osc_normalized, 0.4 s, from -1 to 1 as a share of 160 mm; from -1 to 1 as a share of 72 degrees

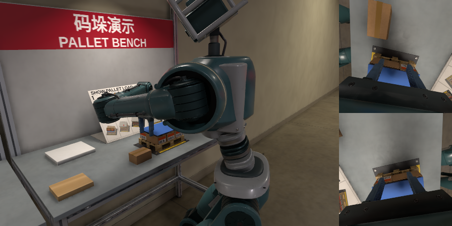R 296 -309 86, 0 -2 -100, -91 41 -1, 60. L 370 -139 86, 0 2 -100, 91 -40 0, 60. Base. Camera -110 750 444, 36 -90 -26, -93 -36 -4

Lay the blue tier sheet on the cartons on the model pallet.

[-0.023, -0.055, 0.000, 0.000, 0.000, 0.000, -0.09, 0.027, 0.055, -0.002, 0.000, 0.000, 0.000, -0.09, 0.000, 0.000, 0.000]
